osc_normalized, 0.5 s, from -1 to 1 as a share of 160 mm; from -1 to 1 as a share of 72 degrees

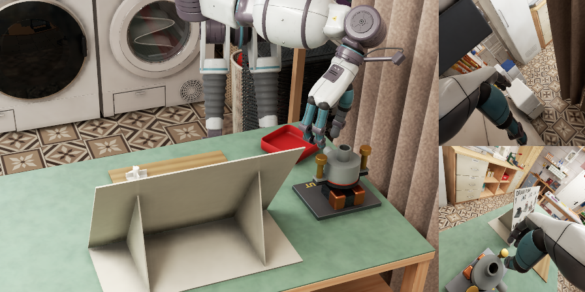R 875 52 190, 0 0 -100, 55 -84 0, 36, tips 21 30 153, 34 86 154, 9 86 155. L 572 776 199, 0 0 -100, -100 0 0, 119, tips 21 13 152, 30 -130 154, 6 -130 154. Camera 2231 -368 1035, -84 11 -53, 12 99 2

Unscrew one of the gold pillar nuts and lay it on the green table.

[0.028, -0.013, -0.271, 0.000, 0.000, 0.000, 0.37, 0.000, -0.006, 0.000, 0.000, 0.000, 0.000, 0.000, 0.006, 0.000, 0.000, 0.000, 0.000, 0.000, 0.000, 0.000, -1.00, 0.000, 0.000, 0.000, 0.000, 0.000, 0.000, 0.000, 0.000, 0.000]
